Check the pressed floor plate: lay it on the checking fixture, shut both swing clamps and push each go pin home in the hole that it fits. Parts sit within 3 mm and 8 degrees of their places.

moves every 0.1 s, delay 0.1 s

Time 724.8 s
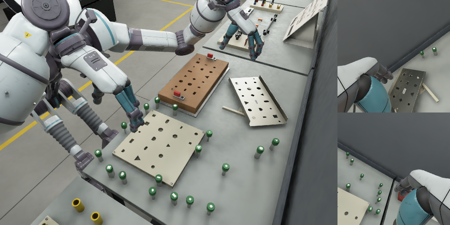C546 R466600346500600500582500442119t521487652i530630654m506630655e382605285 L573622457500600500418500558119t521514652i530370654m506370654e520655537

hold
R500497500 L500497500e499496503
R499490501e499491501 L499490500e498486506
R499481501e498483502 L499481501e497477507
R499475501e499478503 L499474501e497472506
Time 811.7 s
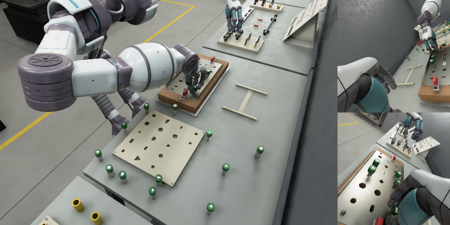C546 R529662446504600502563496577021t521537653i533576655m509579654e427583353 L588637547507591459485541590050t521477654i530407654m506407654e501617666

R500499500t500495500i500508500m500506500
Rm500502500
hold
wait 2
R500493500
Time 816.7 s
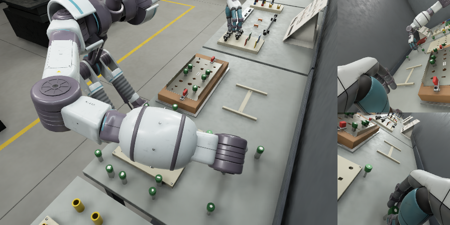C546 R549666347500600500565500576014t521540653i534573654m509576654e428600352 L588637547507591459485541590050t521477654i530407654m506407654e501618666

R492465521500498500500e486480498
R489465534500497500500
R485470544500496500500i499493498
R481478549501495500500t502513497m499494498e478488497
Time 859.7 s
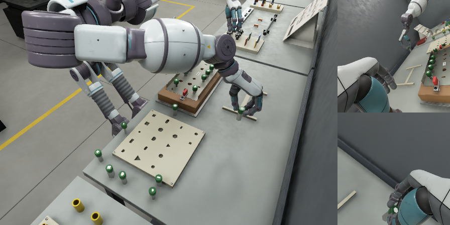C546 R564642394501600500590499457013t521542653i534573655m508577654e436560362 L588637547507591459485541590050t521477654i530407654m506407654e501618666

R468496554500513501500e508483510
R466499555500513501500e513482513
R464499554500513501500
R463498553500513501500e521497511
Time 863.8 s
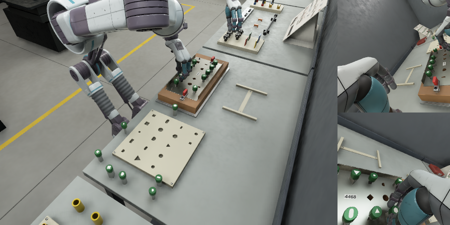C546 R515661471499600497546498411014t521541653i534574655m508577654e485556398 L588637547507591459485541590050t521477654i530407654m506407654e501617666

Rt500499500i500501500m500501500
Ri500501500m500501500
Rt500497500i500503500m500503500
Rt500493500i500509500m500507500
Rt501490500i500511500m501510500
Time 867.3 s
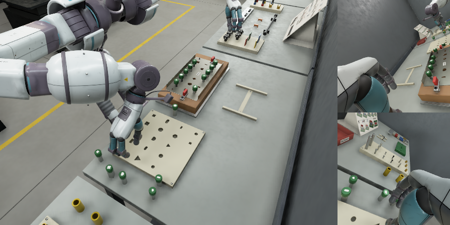C546 R465656356500600501435501424035t521531653i533586655m509586654e376577352 L588637547507591459485541590050t521477654i530407654m506407654e501618666

R486512464498510500500
R492510477499506500500
R496507489499503500500
R498505496
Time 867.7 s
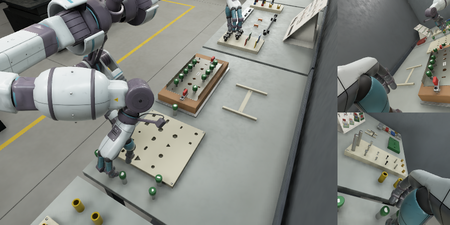C546 R460661343500600501426501433035t521531653i533586655m509586654e369584353 L588637547507591459485541590050t521477654i530407654m506407654e502618665

hold
hold
hold
R502503498
R502506496t500501500i500498500m500499500
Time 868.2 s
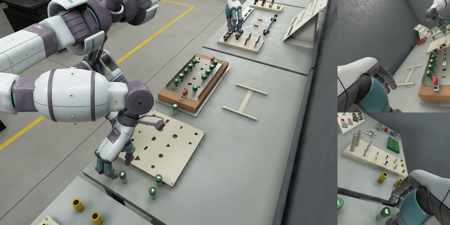C546 R459662342500600500425500433035t521531653i533586655m509586654e369585353 L588637547507591459485541590050t521477654i530407654m506407654e502618665

R502510496t500504500i500495500m500495500
R501512497
R500512498t500504500i500495500m500495500
R500510498t500503500i500495500m500495500
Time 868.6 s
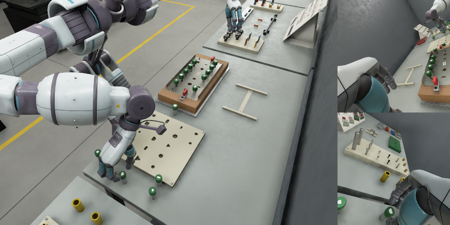C546 R460666341500600500426500433028t521534653i533582655m509582654e371585352 L588637547507591460485541590050t521477654i530407654m506407654e502618666

R501507499t500503500i500495500m500495500
R500504500t500503500i500495500m500495500
R500503501t500504500i500495500m500495500
R499502501t500504500i500497500m500495500
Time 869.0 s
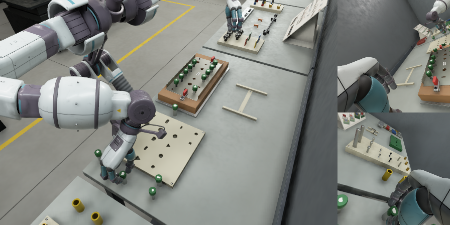C546 R460669340500600500426500433019t522537653i533576655m509576654e371586352 L588637547507591460485541590050t521477654i530407654m506407654e502618665

Rt500499500i500499500m501500500
R500501500t500506498i500496498m500498498
Rt501513496i499493497m500495497
Rt502518495i499491497m499493497
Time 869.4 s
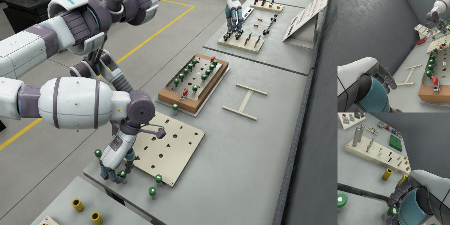C546 R460669340500600500426500433017t521537653i534575655m509574654e371587352 L588637547507591459485541590050t521477654i530407654m506407654e502618665

R500499500
R500495500
R500489500i498491497m500493497
R500479502500499500500e497491502
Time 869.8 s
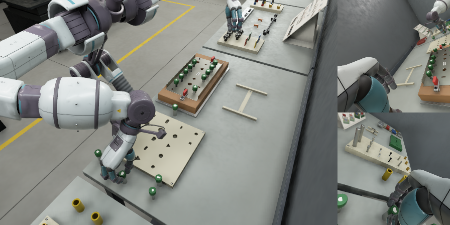C546 R460669340500600500426500433014t522540653i534574655m509574654e371587352 L588637547507591459485541590050t521477654i530407654m506407654e502618665

R502469506500497500500
R510461517500492500500
R517459528500485501500
R524465539500479501500e514481500
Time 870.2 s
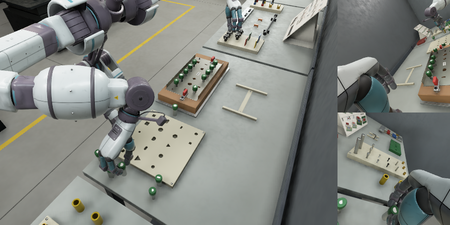C546 R462656344501600500430501429014t522540653i534574655m509574654e370583353 L588637547507591459485541590050t521477654i530407654m506407654e502618665

R527475549500476500500e520480500
R528485555500473500500e523482499
R528493558500472500500e528484499
R528497558501471500500e531484500
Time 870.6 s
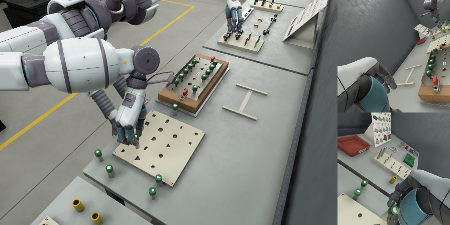C546 R473645364500600499459499409014t522540653i534574655m509574654e378575353 L588637547507591460485541590050t521477654i530407654m506407654e501617666

R528500558501471500500e534485501
R531501557501471500500e538485501
R534502556501471500500e543485503
R533502556501470500500e542487504
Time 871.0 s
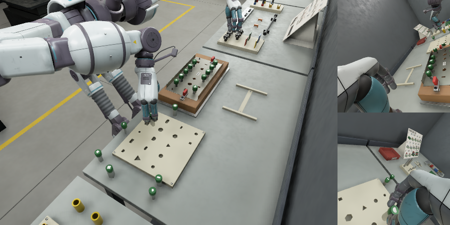C546 R485644389499600498501498400014t522540653i534574655m509574654e394567353 L588637547507591460485541590050t521477654i530407654m506407654e502617666

R531501558501470499500e541488506
R531501559501471499500e544488508
R532501559502471499500e544491510
R532501559502471499500e543493511
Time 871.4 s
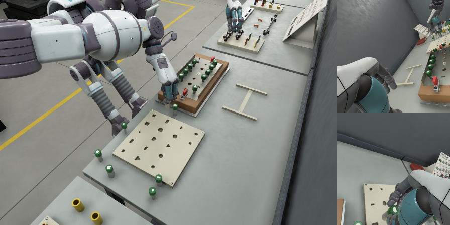C546 R499645413500600497544498410014t522540653i534574655m509574654e414561356 L588637547507591460485541590050t521477654i530407654m506407654e502617666

R531500558501471499500e543494513
R530500558501471499500e541495514
R530500557502471499500e538499514
R530501557502471499500e538501515
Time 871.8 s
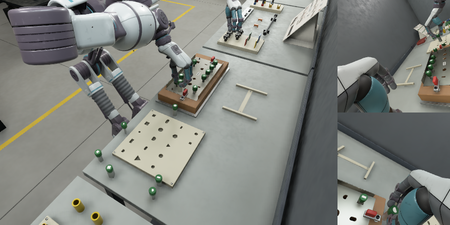C546 R513645438500600497578498437014t522540653i534574655m509574654e434557362 L588637547507591460485541590050t521477654i530407654m506407654e502617666

R530503556502472499500e538503516
R529504554502472499500e536507516
R528504552502473499500e533507515
R527504549502473499500e531508516
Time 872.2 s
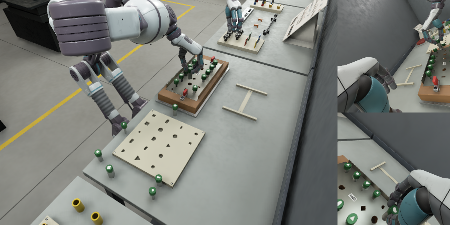C546 R525646463501600498597499475014t522540653i534574655m509574654e452557370 L588637547507591460485541590050t521477654i530407654m506407654e502617666

R526505547502474499500e529509515
R526506544502475499500e528511515
R525508541502478499500e527512514
R519509532502483499500
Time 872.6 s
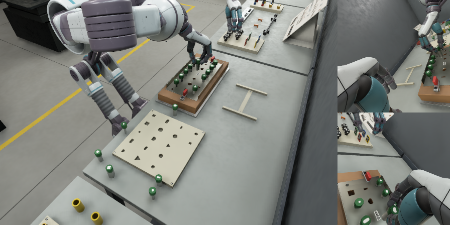C546 R536648483502600499599499513014t522540653i534574655m509574654e466559378 L588637547507591460485541590050t521477654i530407654m506407654e502617666

R513510522502488499500
R508510514501493500500
R506509508501496500500
R504507504501498499500
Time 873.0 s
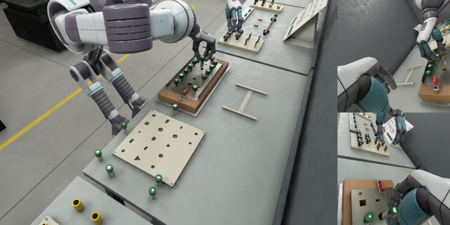C546 R543652494502600500595499532014t522540653i534574655m509574654e474564383 L588637547507591460485541590050t521477654i530407654m506407654e501617666

R502505502501499499500
R501503501
hold
hold
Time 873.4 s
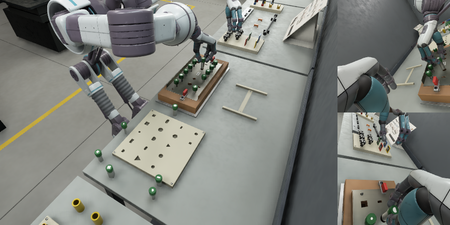C546 R544655495502600501594498534014t522540653i534574655m509574654e476566383 L588637547507591460485541590050t521477654i530407654m506407654e501617666

R500499500t503516496i498490497m499494498
hold
hold
R500502500499499502500
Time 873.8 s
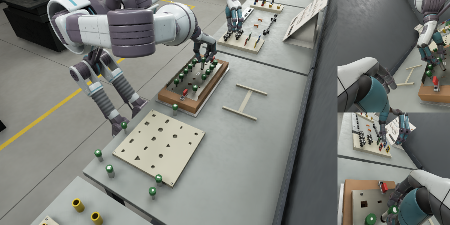C546 R544654495502600501594497534013t522540653i534574655m509573654e476566383 L588637547507591459485541590050t521477654i530407654m506407654e501617666

R501504499499499503500
R501504500e502498503
R500504500e501498502
R500503500e501500501
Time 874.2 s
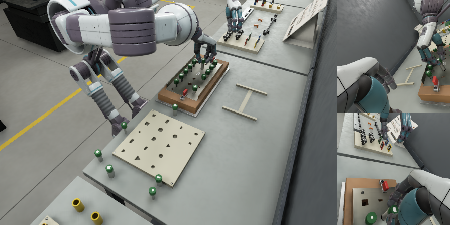C546 R544656495500600500594500535013t523540653i534575655m509573654e477566384 L588637547507591460485541590050t521477654i530407654m506407654e501617666

R499503500
hold
R500501500
hold
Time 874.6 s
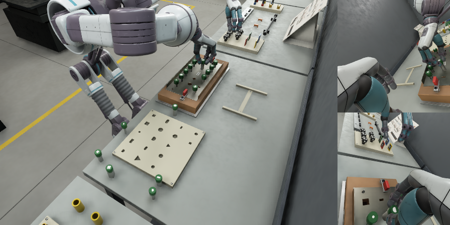C546 R544657495500600500594500535013t522540653i534574655m509573654e477566384 L588637547507591459485541590050t521477654i530407654m506407654e501617666

hold
R500504500
R500508499
R500510499
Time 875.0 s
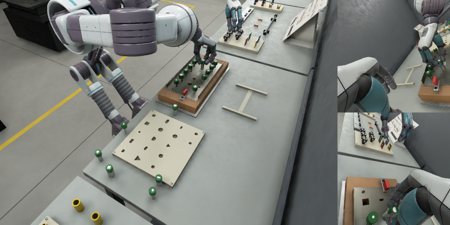C546 R544658495500600500594500535013t522540653i534574655m509573654e477567384 L588637547507591459485541590050t521477654i530407654m506407654e501617666

R501510499
R500507500
R500504500t501511496i498492497m500495498
Rt500504499i499497499m500498499
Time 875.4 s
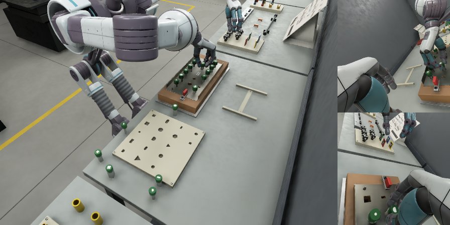C546 R544661495500600500594500535013t522540653i534574655m508573654e478570384 L588637547507591460485541590050t521477654i530407654m506407654e501617666

Rt500499500i500501500m500501500
hold
Rt500499500i500501500m500501500
Ri500501500m500501500
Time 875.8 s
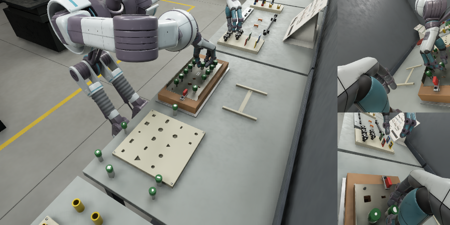C546 R544662495500600500594500535017t522538653i535576655m509575654e478570384 L588637547507591459485541590050t521477654i530407654m506407654e501617666

Rt500497500i500503500m500504500
Rt500493500i500508500m500509500
Rt500491500i499511499m500511500
Rt499495500i499507499m500507500
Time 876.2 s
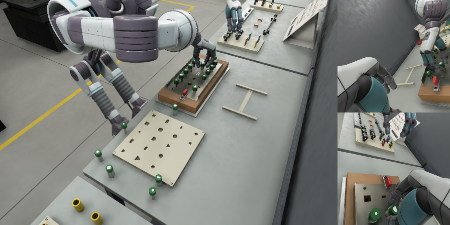C546 R544662495500600500594500535027t522534653i535581655m509581654e478570384 L588637547507591459485541590050t521477654i530407654m506407654e501617666

Ri499502500
hold
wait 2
R500491500
R499483497e493484500
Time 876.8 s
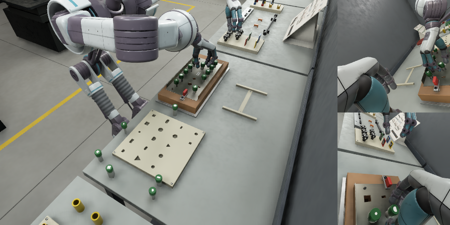C546 R544662495500600500594500535035t521530653i534586655m509586654e478570384 L588637547507591459485541590050t521477654i530407654m506407654e501617666

R495477486500502500500
R489477473500505501500
R483483456500507501500e459488472
R480492442500508500500e448495465
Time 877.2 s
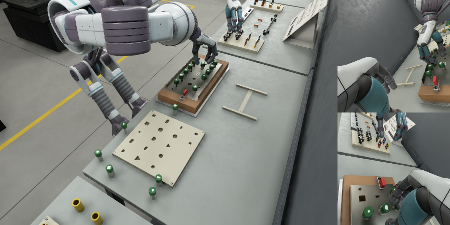C546 R542653489500600500595500532035t521530653i534585655m509586654e471564380 L589637547507591459485541590050t521477654i530407654m506407654e501618666

R479498436500509500500e442502463
R478500436500510501500e441505467
R479499439499510501500e440504470
R479498441499510500500e440504476
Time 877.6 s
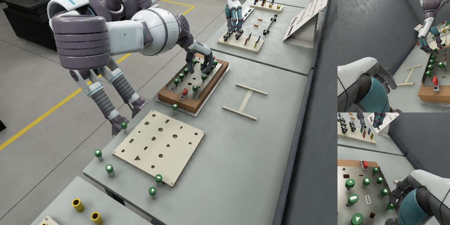C546 R533651463500600500598500519035t521530653i534585655m509586654e446564364 L588637547507591459485541590050t521477654i530407654m506407654e501618666

R479500440499510501500e439505479
R479500438500510501500e437509482
R479501438500510500500e437511486
R479501438499510500500e439513490
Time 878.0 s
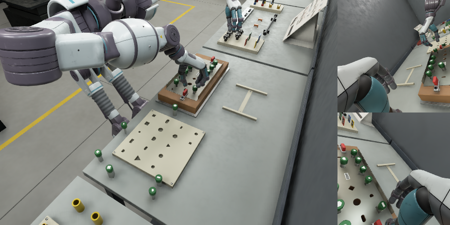C546 R523651437500600501600500504035t521530653i534585655m509586654e418567355 L588637547507591459485541590050t521477654i530407654m506407654e501617666

R479501438499509501500e440515493
R479501437499509501500e441517496
R479502438499510500500e444518499
R479503440500510500500e449526501
